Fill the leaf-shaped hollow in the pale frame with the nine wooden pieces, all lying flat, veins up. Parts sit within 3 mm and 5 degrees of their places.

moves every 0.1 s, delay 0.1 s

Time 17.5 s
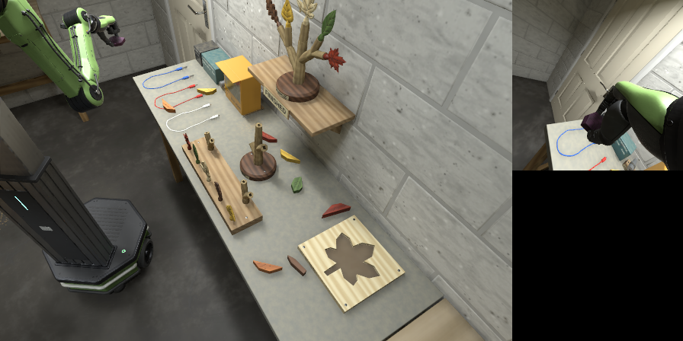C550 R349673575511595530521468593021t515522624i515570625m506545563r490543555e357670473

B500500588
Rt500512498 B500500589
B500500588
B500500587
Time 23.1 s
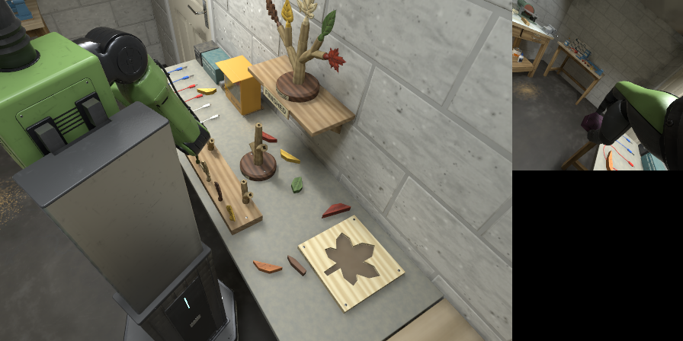C550 R367673477482595527438468572021t515522624i515570625m506545563r490543555e451670424

B498500475
R502499499 B497500466
B496500458
R501500500 B496500451
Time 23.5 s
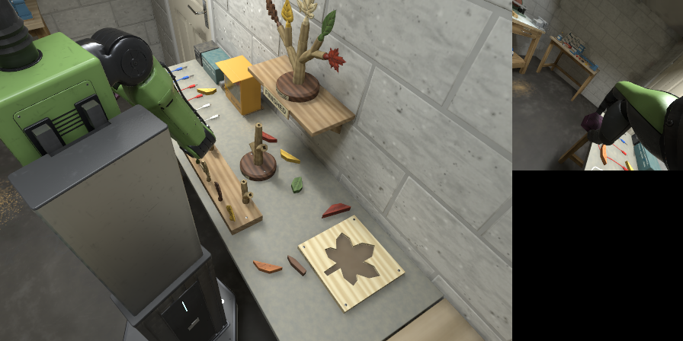C550 R377673480485595528444468577021t515522624i515570625m506545563r490543555e456670421

B495500445
B494500439
B494500433
B494500428
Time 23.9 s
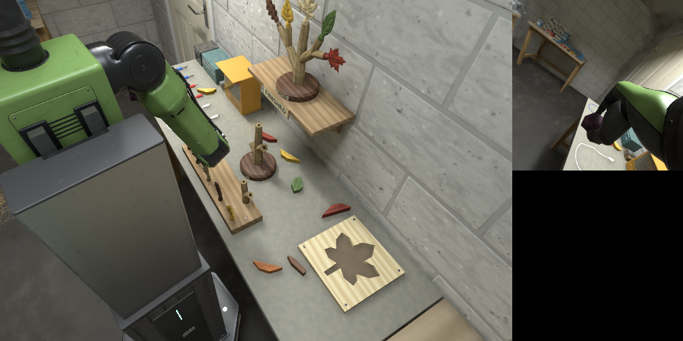C550 R399673483489595530457468585021t515522624i515570625m506545563r490543555e467670412

R501500500 B493500423
B492500420
B492500416
B493501414
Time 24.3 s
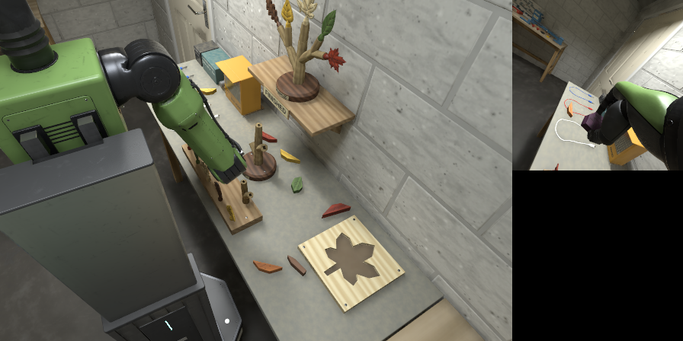C550 R429673481496595532477468592021t515522624i515570625m506545563r490543555e479670397

B492501412
B492501412
B492501413
Rt502512498 B492501414
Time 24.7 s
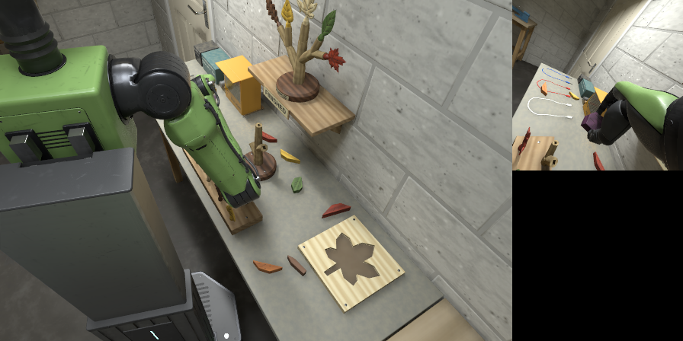C550 R461673471504595532501468595021t515522624i515570625m506545563r490543555e489670377

B492501416
B493501419
B493501422
B493501426
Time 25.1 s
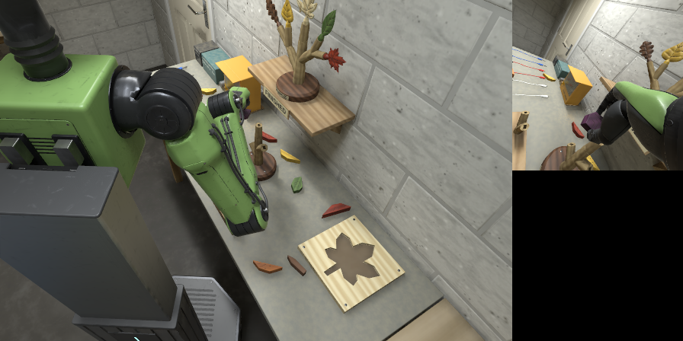C550 R489673454512595530524468592020t516522624i515570625m506545563r490543555e493670356

B494500432
B495500438
B495500444
B495500450
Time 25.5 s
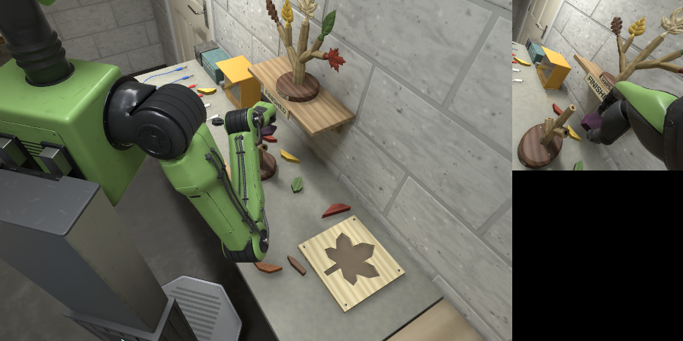C550 R507673436517595527541468586020t516522624i515570625m506545563r490543555e493670339

R499499501 B496500458
B497500466
Rt500512498 B498500474
B498500482
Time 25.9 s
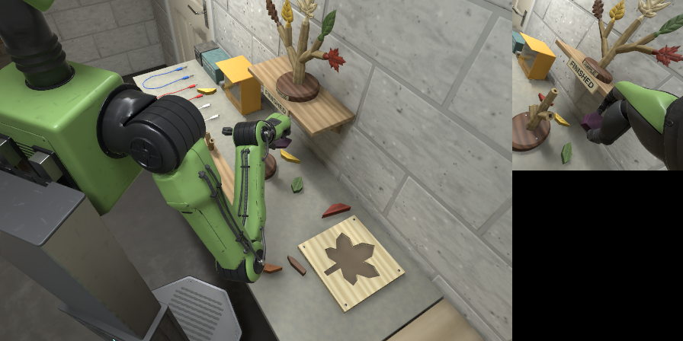C550 R516673423520595525550468580020t516522624i515570625m506545563r490543555e491670328

B499500490
R499500501
hold
hold
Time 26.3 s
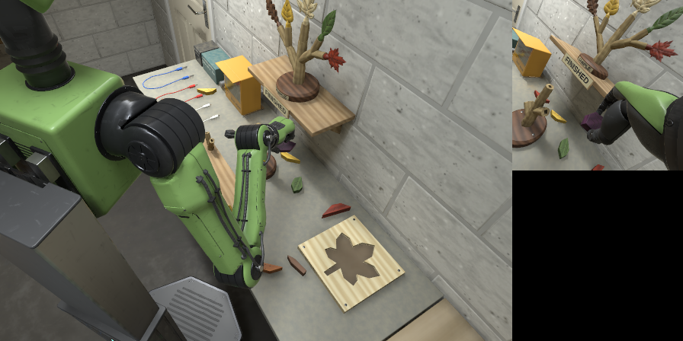C550 R518673421521595524552468579020t515522625i515570625m506545563r490543555e490670325

hold
hold
hold
R503504497499501500500
R506509494497502500500
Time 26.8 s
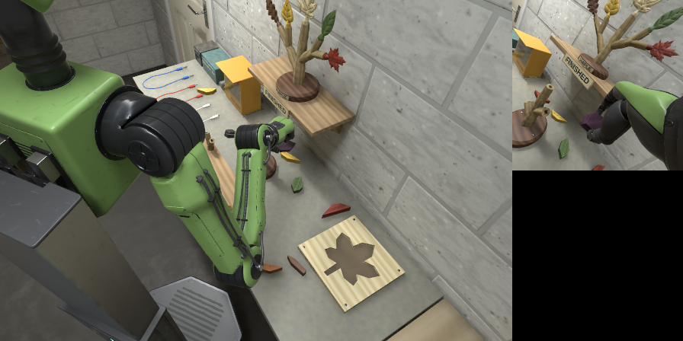C550 R518673421521595524552468579020t515522625i515570625m506545563r490543555e489670325

R511515489495503501500
R515519486494505501500
R519524482493506501500
R522528479492507502500
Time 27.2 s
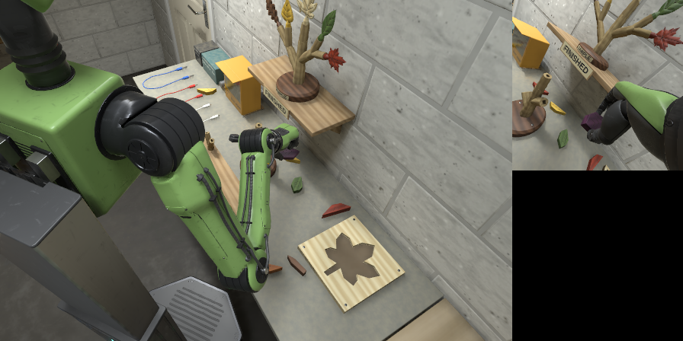C550 R522679416521596517556474578020t515522625i515570625m506545563r490543555e493668321

R523529476491509502500
R524528474491509502500
R524527474492509501500
R524527474493509501500
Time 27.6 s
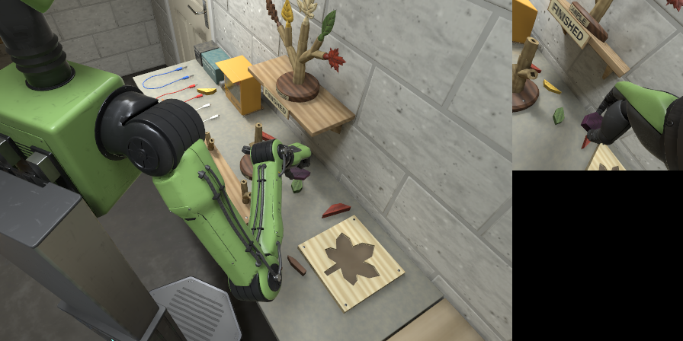C550 R531691406519598503566485574020t515522625i515570625m506545563r490543555e499662314

R524527473493510501500
R524526473494511501500
R524524473494511501500
R525523472495511500500
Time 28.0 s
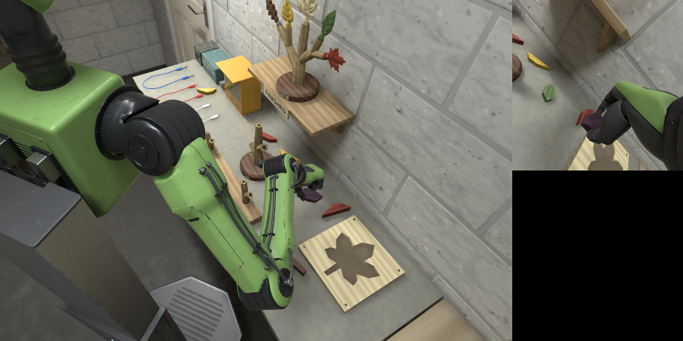C550 R541702394516598492576493565020t515522625i515570625m506545563r490543555e504657309

R524523471495511500500
R523523469496512500500
R523522469496512500500
R523521468496512500500
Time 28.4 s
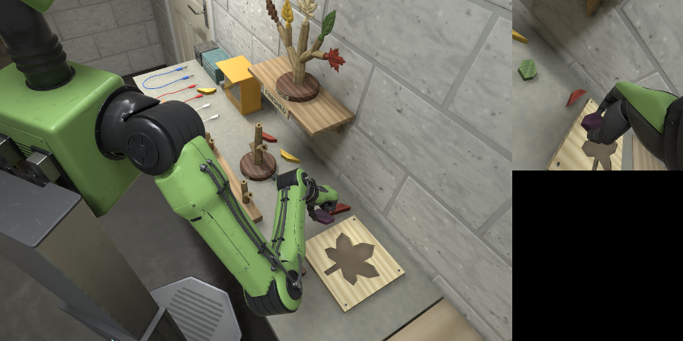C550 R550712382513598483585498552020t515522625i515570625m506545563r490543555e507653305

R520517472497511500500
R516513476499509499500
R512510482499507499500t499512497
R508507487499505500500
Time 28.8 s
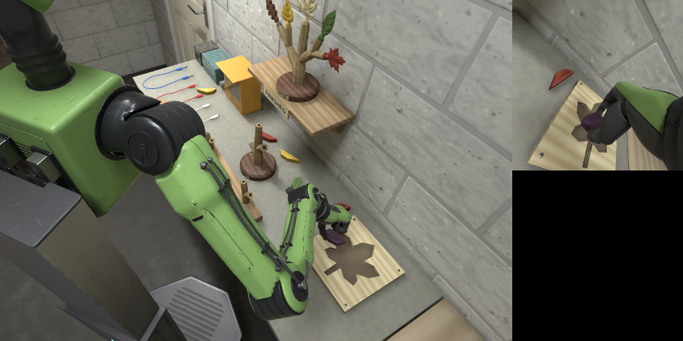C550 R558720369510597477593500538020t515522625i515570625m506545563r490543555e509650303

R504503494
hold
hold
R500499500
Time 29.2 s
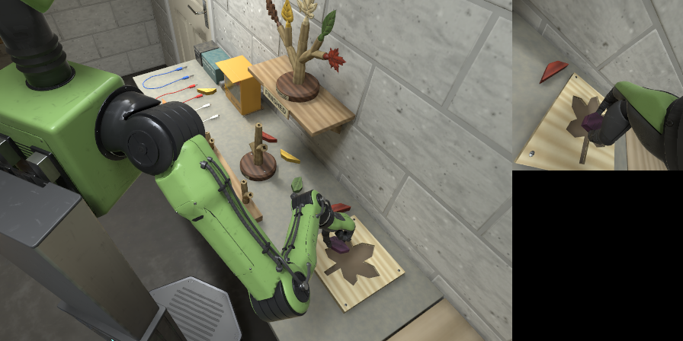C550 R560722366509597476594500534020t514522624i515570625m506545563r490543555e510650303

hold
R500499500500500500500t502512498
hold
R500500500
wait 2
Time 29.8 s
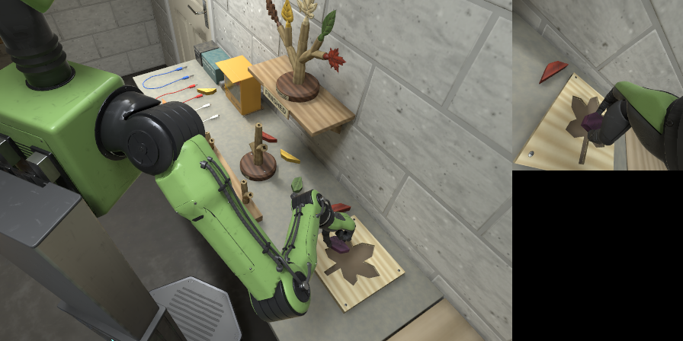C550 R560722366509597476594500534020t515522624i515570625m506545563r490543555e510650302

hold
R500500500
R500501500501500500500
R500502499502501500500
R500502498
hold
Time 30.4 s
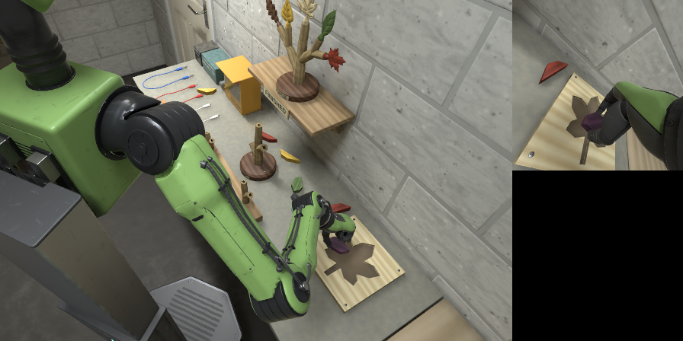C550 R560723365509597477594499533020t515522624i515570625m506545563r490543555e510649302

hold
hold
R499502500
R499509500e500509500
R500518500e500518500
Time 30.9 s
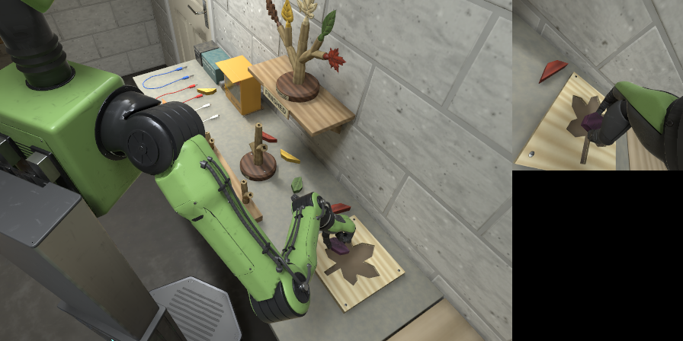C550 R560723365508597477594500533020t515522624i515570625m506545563r490543555e509649302

R500524500e500524500
R500524501e499524500
R499522501e500522500
R499515500
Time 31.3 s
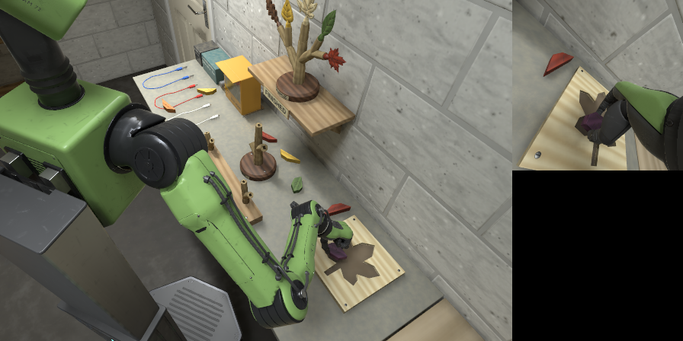C550 R560733365508597477594499533020t515522624i515570625m506545563r490543555e510658302

Re500506499
hold
hold
hold
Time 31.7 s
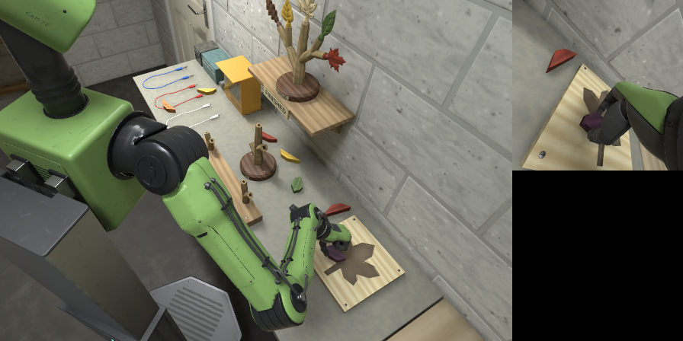C550 R560736365509597478594499533020t515522624i515570625m506545563r490543555e510662302

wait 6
R500500501
hold
hold
R500500501
hold
hold
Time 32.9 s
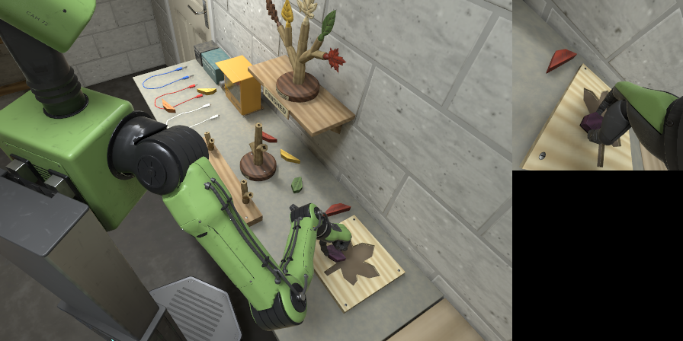C550 R560736366509597477594499533020t515522624i515570625m506545563r490543555e510663302

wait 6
R499500499500499500500
hold
R500499499
hold
hold
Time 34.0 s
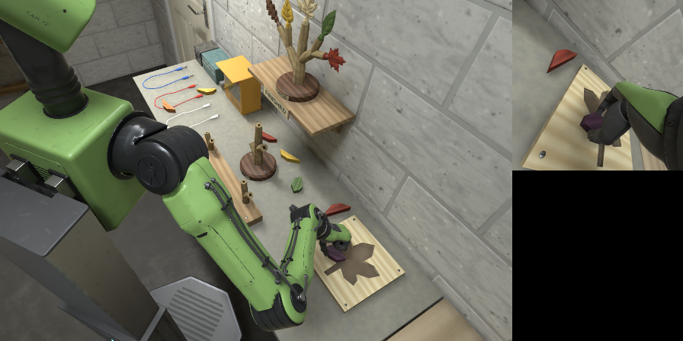C550 R560736365509597478594499534020t515522624i515570625m506545563r490543555e510662302

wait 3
R500500500
hold
R500500500
hold
R500501500
R500502500
R500503500e500502499
R500503500
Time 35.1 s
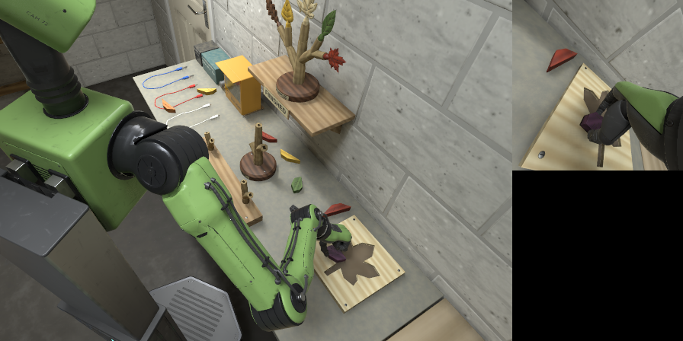C550 R560736365509597478594499534020t515522624i515570625m506545563r490543555e510662302

R500503500e501503499
R500502500
R500502500
hold
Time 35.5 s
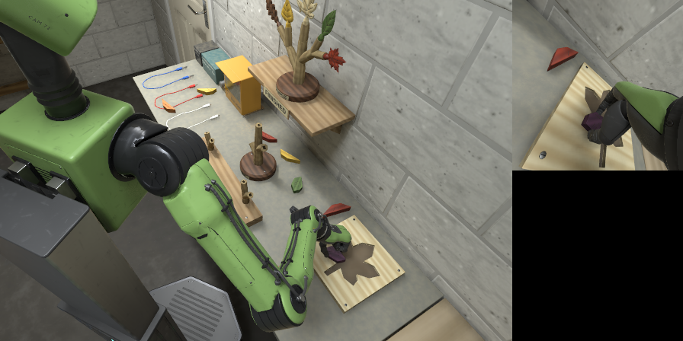C550 R560738365509597478594499534020t515522624i515570625m506545563r490543555e510664302

R500500500t503512498
hold
hold
hold
